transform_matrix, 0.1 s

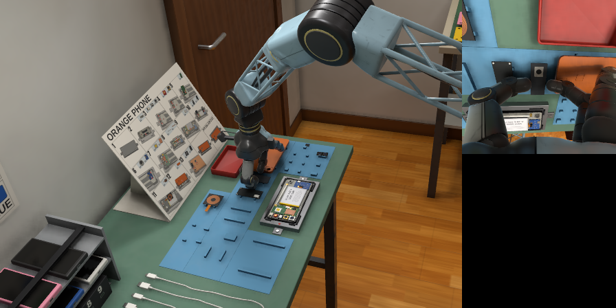R 809 -290 18, 0 -7 -100, -4 -100 7, 26, tips 0 -26 158, 30 118 163, 0 23 160, -30 124 157. Camera 310 883 1034, 36 -73 -59, -93 -36 -12
matrix: 0.999 -0.036 -0.003 0.809 -0.036 -0.997 -0.070 -0.290 -0.001 0.070 -0.998 0.018; gripper: 0.026; thumb: 0.000 -0.026 0.158; index: 0.030 0.118 0.163; middle: 0.000 0.023 0.160; ring: -0.030 0.124 0.157

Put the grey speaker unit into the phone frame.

matrix: 0.999 -0.035 -0.002 0.809 -0.035 -0.997 -0.070 -0.289 0.000 0.070 -0.998 0.015; index: 0.030 0.124 0.158; ring: -0.030 0.125 0.157
